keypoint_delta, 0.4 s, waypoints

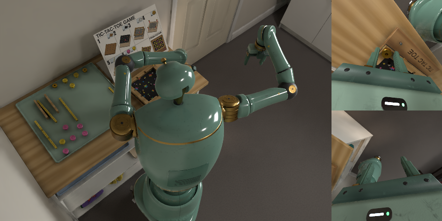R 538 1183 1056, 0 100 0, 100 0 6, 75. L 127 1326 1018, -1 100 2, -33 1 -94, 39. Base. Camera 1386, 5 85 53, 100 -5 0

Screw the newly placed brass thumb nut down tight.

R500500500 L499499501503500499496500501 B500500500
